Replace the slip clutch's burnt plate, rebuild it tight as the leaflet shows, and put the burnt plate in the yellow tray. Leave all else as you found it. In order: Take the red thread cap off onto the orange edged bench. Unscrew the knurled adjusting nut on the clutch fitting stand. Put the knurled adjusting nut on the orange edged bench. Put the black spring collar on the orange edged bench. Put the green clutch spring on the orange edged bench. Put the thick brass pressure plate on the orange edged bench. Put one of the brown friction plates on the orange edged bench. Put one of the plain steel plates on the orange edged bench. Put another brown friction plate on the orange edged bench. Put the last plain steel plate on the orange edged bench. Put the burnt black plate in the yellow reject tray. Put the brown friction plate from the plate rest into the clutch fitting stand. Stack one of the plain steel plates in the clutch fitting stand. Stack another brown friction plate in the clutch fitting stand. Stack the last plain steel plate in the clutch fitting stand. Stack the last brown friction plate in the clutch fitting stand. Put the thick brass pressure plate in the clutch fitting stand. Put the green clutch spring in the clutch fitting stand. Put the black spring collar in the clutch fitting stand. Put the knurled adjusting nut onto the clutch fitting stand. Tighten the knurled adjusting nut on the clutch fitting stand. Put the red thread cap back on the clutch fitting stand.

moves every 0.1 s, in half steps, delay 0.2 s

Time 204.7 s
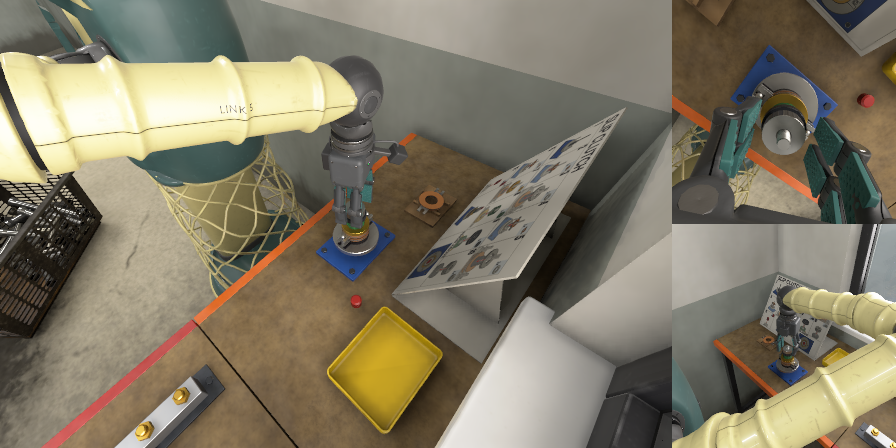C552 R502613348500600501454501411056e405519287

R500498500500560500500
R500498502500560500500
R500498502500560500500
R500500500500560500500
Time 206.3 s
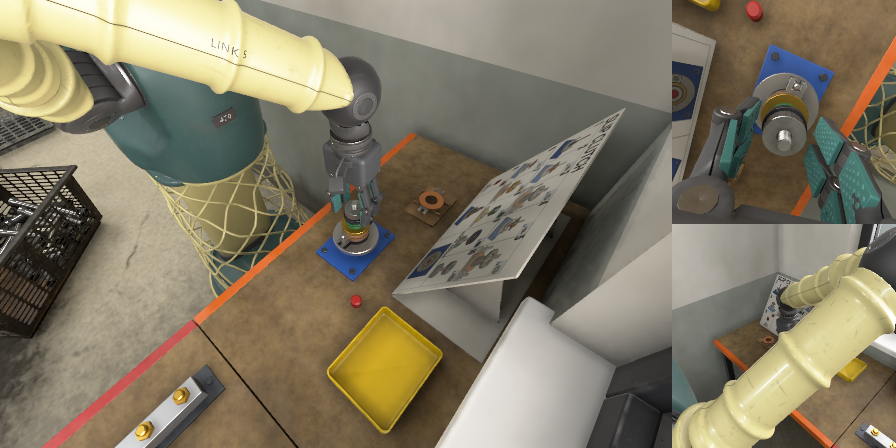C552 R503613348501600500424501565056e409492306

R500500500500560500500
R500498500500560500500
R500498502500558500500
R500498502500560500500
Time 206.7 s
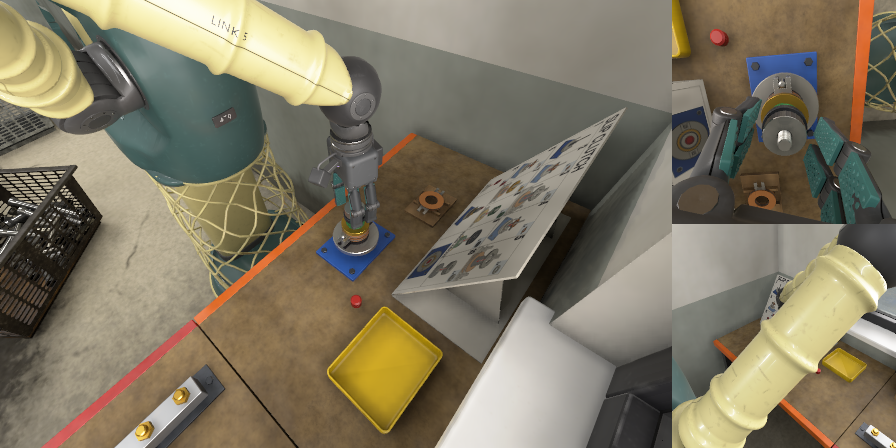C552 R503613348501600500462501592056e411484315

R500500500500546500500
R500500500500520500500
hold
hold
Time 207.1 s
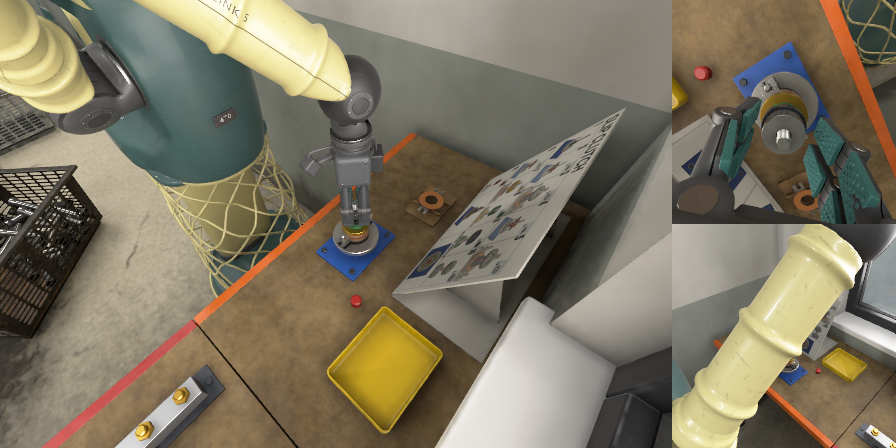C552 R503613348501600500504500600056e413477325

R500500500500500500500
hold
hold
hold
